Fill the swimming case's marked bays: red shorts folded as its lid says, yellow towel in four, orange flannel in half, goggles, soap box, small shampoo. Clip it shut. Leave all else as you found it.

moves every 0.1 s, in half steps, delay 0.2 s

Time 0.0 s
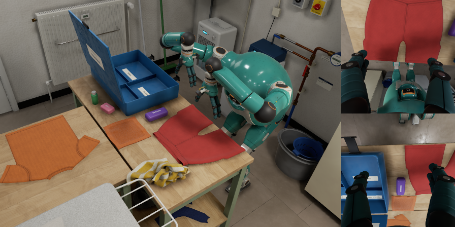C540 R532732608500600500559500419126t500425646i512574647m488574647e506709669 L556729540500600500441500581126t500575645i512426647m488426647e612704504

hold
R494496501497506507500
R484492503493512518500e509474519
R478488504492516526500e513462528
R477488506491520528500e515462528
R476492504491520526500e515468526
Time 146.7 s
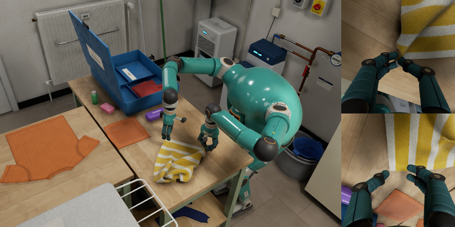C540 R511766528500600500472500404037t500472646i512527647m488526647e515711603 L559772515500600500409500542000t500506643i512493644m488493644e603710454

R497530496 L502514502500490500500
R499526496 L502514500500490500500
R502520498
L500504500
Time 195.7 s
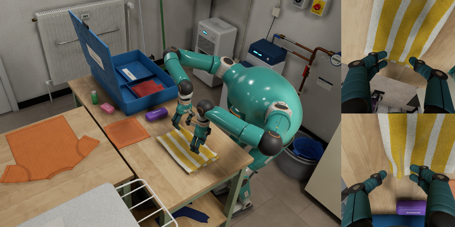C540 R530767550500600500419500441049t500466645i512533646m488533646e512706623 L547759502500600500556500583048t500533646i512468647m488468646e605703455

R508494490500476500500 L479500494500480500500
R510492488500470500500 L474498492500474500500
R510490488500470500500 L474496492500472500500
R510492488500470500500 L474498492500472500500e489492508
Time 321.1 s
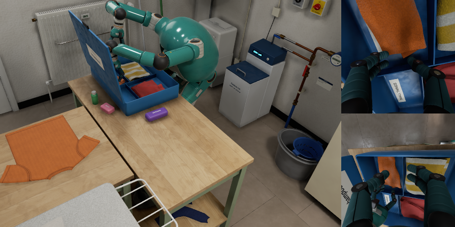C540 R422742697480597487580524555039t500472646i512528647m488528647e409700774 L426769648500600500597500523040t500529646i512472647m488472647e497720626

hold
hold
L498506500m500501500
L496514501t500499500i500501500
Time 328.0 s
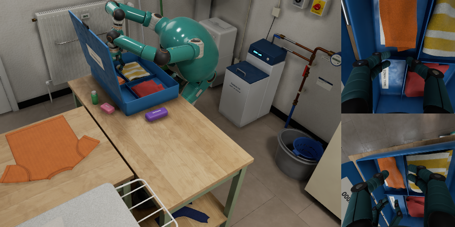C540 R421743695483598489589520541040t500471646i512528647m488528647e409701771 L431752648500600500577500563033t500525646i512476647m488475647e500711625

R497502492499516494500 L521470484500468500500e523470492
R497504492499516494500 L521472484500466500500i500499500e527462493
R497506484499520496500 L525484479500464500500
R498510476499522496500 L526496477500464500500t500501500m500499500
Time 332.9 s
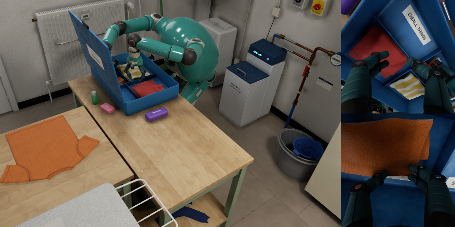C540 R416774652500600499572500431043t500469645i512529646m488529646e426718727 L462745622500600500401500515040t500529646i512473647m488472647e534702611

R500506500
Ri500501501
Rm500501501
R500506500
Rt500500501i500502501
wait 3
Ri500501500
Rt500505499i500496500m500496500
Rt500510498i500493499m500492499
Rt500513497i500490498m500490498
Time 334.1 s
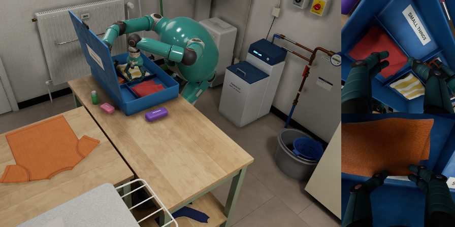C540 R415775652500600499572500431042t500470645i512529646m488529647e426718727 L462745622500600500401500515040t500529646i512473647m488472647e534702611

Rt500513497i500489498m500490498
R500506500t500508498
R500506500t500502500i500496500m500497500
Rt500499502i500499501m500499501
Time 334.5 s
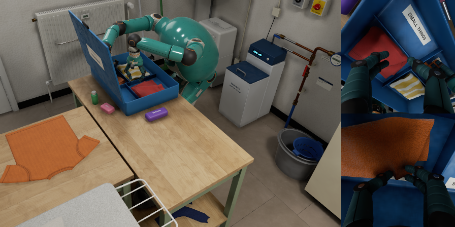C540 R416775652500600499572500431017t500485642i512518644m488518645e426719727 L462745622500600500401500515040t500529646i512473647m488472647e534702611

R500506500t500498502i500501501m500501501
Rt500497501i500501501m500501501
Rt500497501i500501501
Rt500496501i500502501m500502501
R498508500t500494502i500504502m500504502
Rt500492502i500506502m500506502
R500508500m500506501
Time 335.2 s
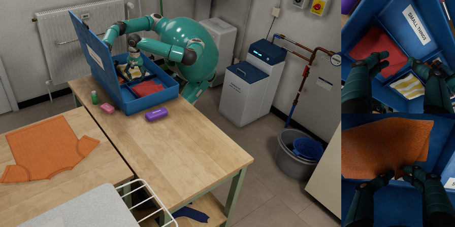C540 R416775652500600499572499431018t500482644i512518645m488518645e426719727 L462745622500600500401500515040t500529646i512473647m488472647e534702611

R500508500t500493502i500507502m500506501
Rt500496502i500504502m500504501
R500508500i500502501m500502501
R500508500t500503500i500498500m500497500
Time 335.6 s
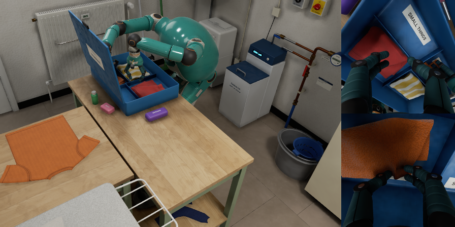C540 R416775652500600499572500431026t500478645i512521646m488522646e426719727 L462745622500600500401500515040t500529646i512473647m488472647e534702611

Rt500507498i500494499m500494499
R500506500t500511497i500492498m500491498
Rt500515494i500488496m500488496
R500506500t500514495i500489497m500489497
Ri500491497m500491497
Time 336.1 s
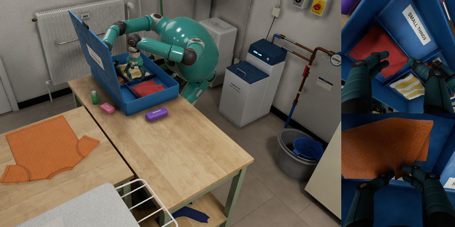C540 R416775652500600499572500431005t500490641i512512644m488512644e426719727 L462745622500600500401500515040t500529646i512473647m488472647e534702611

R500504500t500505499i500494499m500494499
R498506500t500502500i500496500m500497500
Rt500500501i500498501m500499501
R498508500t500499502i500500501m500500501
Rt500500501i500499500m500499500
Rm500499500
R500508500t500502500i500498500m500498500
Rt500506498i500495499m500495499
R498506500t500512495i500490497m500490497
Rt500520489i500483492m500483492
Rt500523487i500480491m500480491
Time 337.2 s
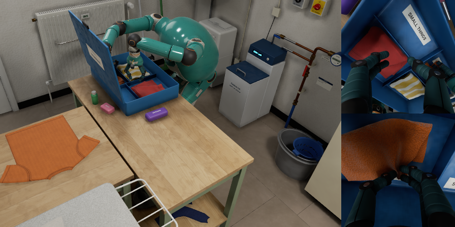C540 R416775652500600499572499431002t500491643i512509645m488510645e426719727 L462745622500600500401500515040t500529646i512473647m488472647e534702611

Rt500525485i500479490m500479490
Rt500525484i500479489m500478489
R500508500
Rt500525484
Ri500479489
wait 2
R500498500 L498502500502510500500
R500490500502500500500 L498500500502520500500
R500482500 L498500500500524500500
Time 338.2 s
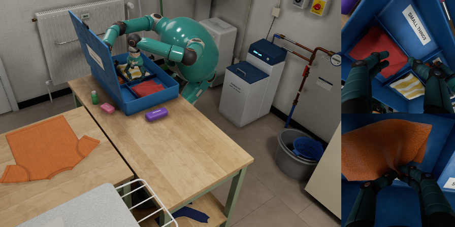C540 R416775652500600499572500431000t500491643i512509645m488509645e426719727 L462745622500600500402500518040t500529646i512473647m488472647e534702611

R498476500 L498500502500524500500
R498474498 L498500502500524500500
R499476496 L498498500500524500500
R500478498502500500500 L498500500500524500500
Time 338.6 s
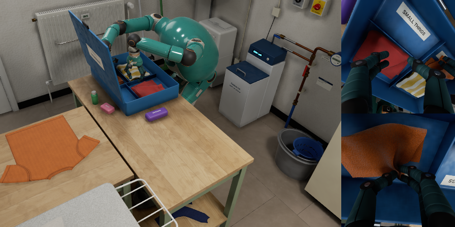C540 R415770652500600500572500431000t500491643i512509645m488509645e427717726 L462745623500600500406500535040t500529646i512473647m488472647e534703611

R500478498 L500500500500524500500e500494502
R500478498 L500500500500526500500
R502478500 L500500500500528500500
R500476500 L500502500500528500500
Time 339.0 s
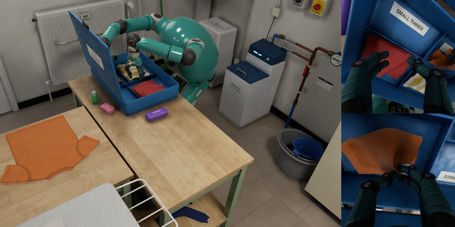C540 R415765652500600501572500431000t500491643i512509645m488509645e429715724 L461745623500600500414500552040t500529646i512473647m488472647e534702611

R500476498 L500502500500528500500
R502478498 L500500500500528500500
R502478498 L500500500500528500500
R500478498 L500500500500530500500
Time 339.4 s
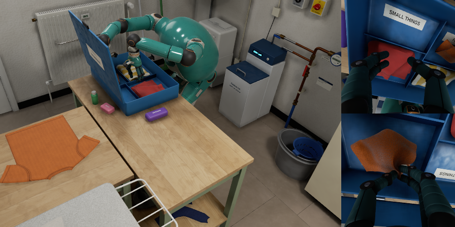C540 R416760651500600501572500431000t500491643i512509645m488509645e431712724 L461745623500600500429500570040t500529646i512473647m488472647e533703611

R500478498 L500500500500528500500
R500486500 L500500500500516500500
R502494500
hold
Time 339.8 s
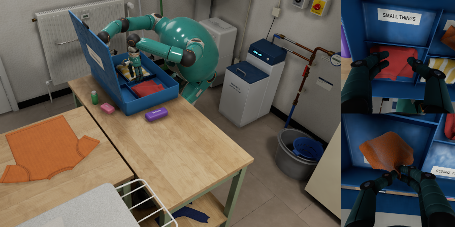C540 R416756651500600501572500431000t500491643i512509645m488509645e432710722 L461745622500600500441500581040t500529646i512473647m488472647e533704611

R500500500
hold
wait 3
R509496504500504500500
R518490509500506500500
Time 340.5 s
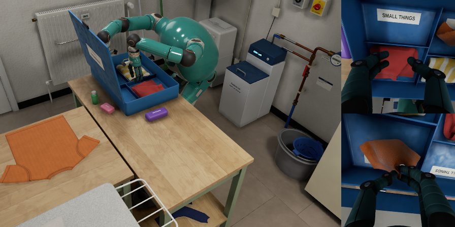C540 R416756651500600501572500431000t500491643i512509645m488509645e432710723 L461745622500600500441500581040t500529646i512473647m488472647e533704611

R520488511500506500500
R521490513500506500500
R521490513500506500500e487486519
R519490513500506500500e490482514
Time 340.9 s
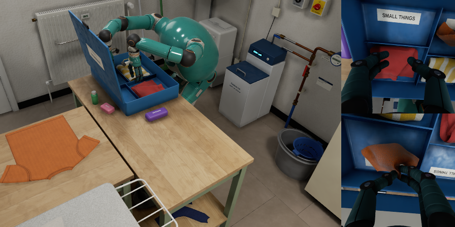C540 R420754653500600500569500428000t500491643i512509645m488509645e429709726 L461745622500600500441500581040t500529646i512473647m488472647e533704611

R521492516502506500500
R524496518502508500500
R526498518500508498500
R526500518500506498500
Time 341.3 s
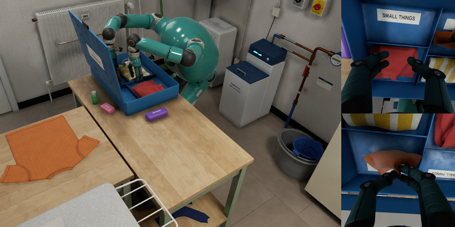C540 R424753656500600501566501425000t500491643i512509645m488509645e427706730 L461745622500600500441500581040t500529646i512473647m488472647e533704611

R526498518500506500500
R526498518500506500500
R523502516500504500500
R521508516
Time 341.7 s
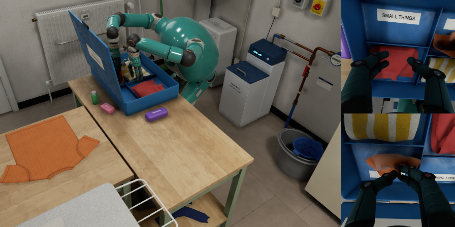C540 R430752660500600500562500421000t500491643i512509645m488509645e424705734 L461745622500600500441500581040t500529646i512473647m488472647e533704611

R521510516502502500500
R521512516
R521512514500504498500
R521510513
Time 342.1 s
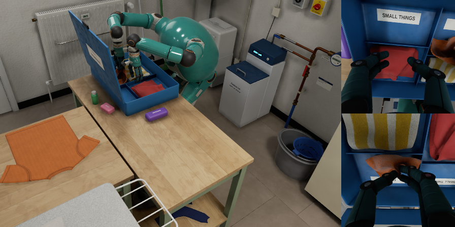C540 R434754663500600501561501421000t500491643i512509645m488509645e422706736 L461745622500600500441500581040t500529646i512473647m488472647e533704611

R523508514500502500500
R523508514500502500500e496492511
R514506510e497492509
Re500498500
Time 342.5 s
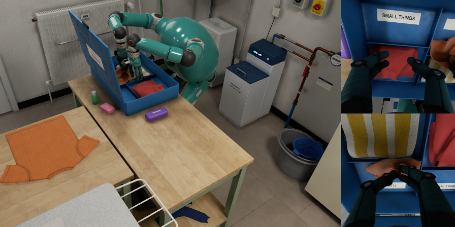C540 R439756667500600500559500419000t500491643i512509645m488509645e420706738 L461745622500600500441500581040t500529646i512473647m488472647e533704611

hold
hold
hold
hold
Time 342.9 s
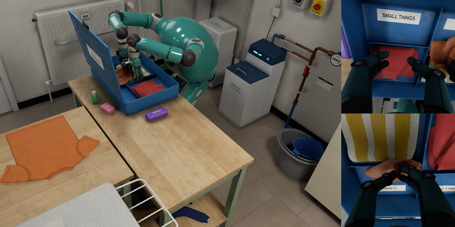C540 R440756667501600501559500419000t500491643i512509645m488509645e420705739 L461745622500600500441500581040t500529646i512473647m488472647e533704611

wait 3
R494474501496500509500
R489448504489500516500
R489434506485500519500
R492440510485500519500
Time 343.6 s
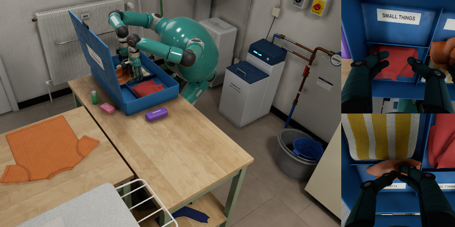C540 R438749668493600495559500419000t500491643i512509645m488509645e420702740 L461745622500600500441500581040t500529646i512473647m488472647e533704611

R493440507487500521500
R491440508487500521500
R485438509486500521500e507458527
R481438509484500521500e506460531
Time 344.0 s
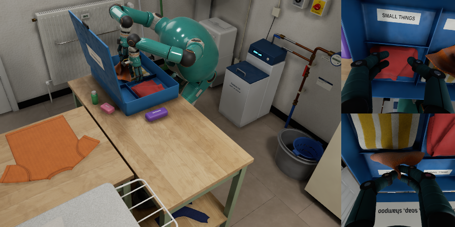C540 R436738669480597486559501419000t500492643i512509645m488509645e421694745 L461745622500600500441500581040t500529646i512473647m488472647e533704611

R481440509482500524500e506464531
R483444509484500523500
R483444509484500523500
R485444509482500524500
